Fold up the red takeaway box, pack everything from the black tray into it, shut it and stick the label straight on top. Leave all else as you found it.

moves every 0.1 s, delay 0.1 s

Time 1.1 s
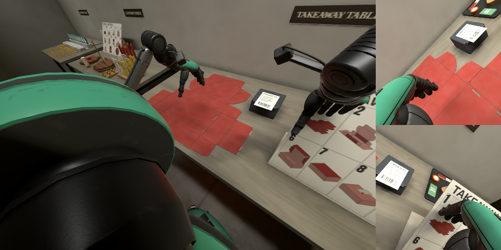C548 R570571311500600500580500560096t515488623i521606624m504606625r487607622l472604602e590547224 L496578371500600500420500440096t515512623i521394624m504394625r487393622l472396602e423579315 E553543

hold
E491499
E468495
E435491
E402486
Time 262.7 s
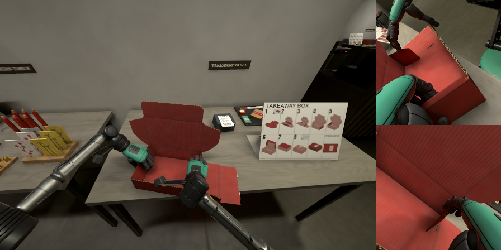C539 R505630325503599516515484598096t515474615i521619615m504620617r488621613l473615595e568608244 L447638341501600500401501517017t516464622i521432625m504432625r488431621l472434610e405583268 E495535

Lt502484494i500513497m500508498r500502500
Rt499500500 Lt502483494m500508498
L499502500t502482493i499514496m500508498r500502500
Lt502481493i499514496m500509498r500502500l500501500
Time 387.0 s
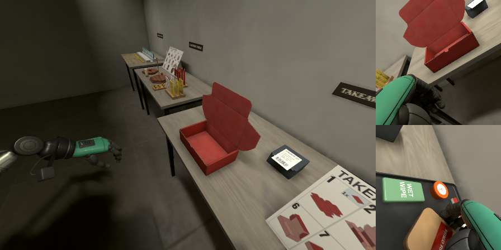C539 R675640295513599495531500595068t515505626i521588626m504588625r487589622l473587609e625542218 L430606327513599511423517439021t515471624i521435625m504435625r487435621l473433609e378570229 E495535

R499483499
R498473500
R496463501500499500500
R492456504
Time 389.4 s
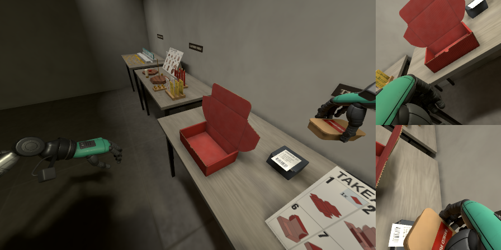C539 R604563327514599501499499600068t514505626i521587626m504588625r487589622l473587609e626532224 L430607327513599511423517438021t515471624i521435625m504435625r487435621l473433609e378570230 E495535

R449491501500491500500
R448495498500491500500t500516500
R448499496500491501500
R448503500500491501500
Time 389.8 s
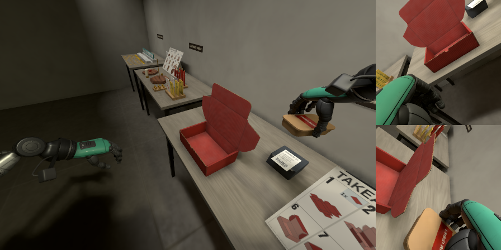C539 R582560327514599502486500599068t514505626i521587626m504588625r487589622l473587609e627533235 L430607327513599511423517438021t515471624i521435625m504435625r487435621l473433609e378570230 E495535

R448506506500492500500
R449508513500492500500
R451509519500492501500
R455512524500492501500
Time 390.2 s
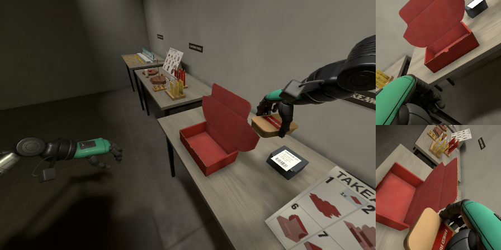C539 R559562330514599504473500596068t514505626i521587626m504588625r487589622l473587609e624536254 L430607327513599511423517439021t515471624i521435625m504435625r487435621l473433609e378570230 E495535

R459513528500493500500
R462513532501494500500e475508542
R465514535501495500500
R469517537501495500500
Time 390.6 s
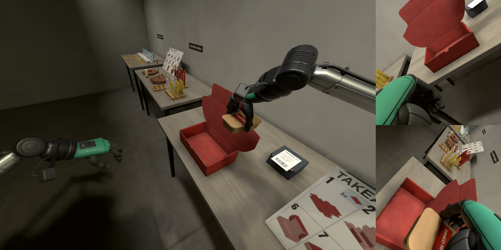C539 R539569344513599505462500593068t514505626i521587626m504588625r487589622l473587609e612542279 L430607327513599511423517438021t515471624i521435625m504435625r487435621l473433609e378570230 E495535

R473523538501495500500
R477526538501496501500
R481528538501497501500
R484532535501497500500e478510517
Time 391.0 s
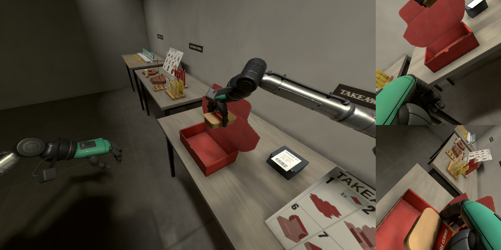C539 R528578359512599505457501590067t514505626i521587626m504588625r487589622l473587609e603546288 L430608327513599511423517438021t515471624i521435625m504435625r487435621l473433609e378570229 E495535

R485535533
R488537532501499500500
R492540530
R497544527502499500500
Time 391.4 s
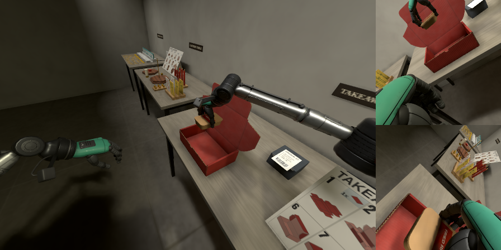C539 R521592373512599505454501589067t514505626i521587626m504588625r487589622l473587609e592551295 L430607327513599511423517439021t515471624i521435625m504435625r487435621l473433609e378570229 E495535

R500543524
R502534519
R502524514
R503512507
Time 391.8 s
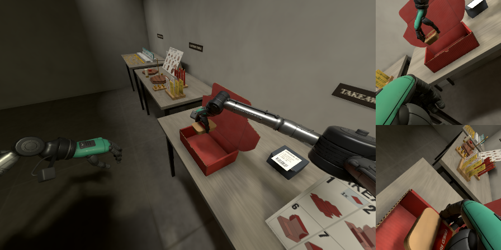C539 R520611384512599506453500588067t514505626i521587626m504588625r487589622l473587609e583558298 L430607327513599511423517439021t515471624i521435625m504435625r487435621l473433609e378570229 E495535

R503503502
hold
R501499500
R501500500t501515500
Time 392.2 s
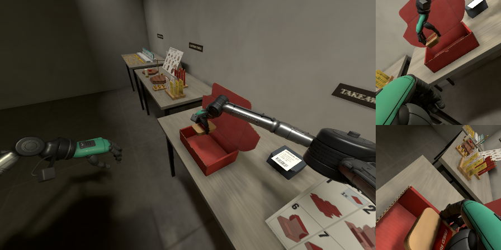C539 R520613385512599507453500588067t514505626i521587626m504588625r487589622l473587609e583559298 L430607327513599511423517439021t515471624i521435625m504435625r487435621l473433609e378570229 E495535

R501506501e499499501
R501513502
R502520503
R502525503
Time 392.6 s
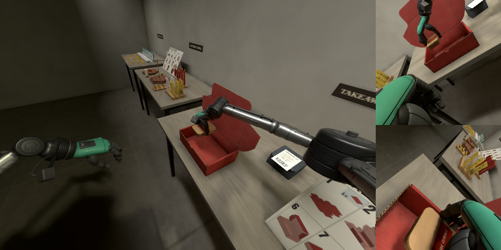C539 R521616386512599507453500588067t515505626i521587626m504588625r487589622l473587609e582559298 L430607327513599511423517439021t515471624i521435625m504435625r487435621l473433609e378570229 E495535

R502528503
R502527503
R503527503
R504525503
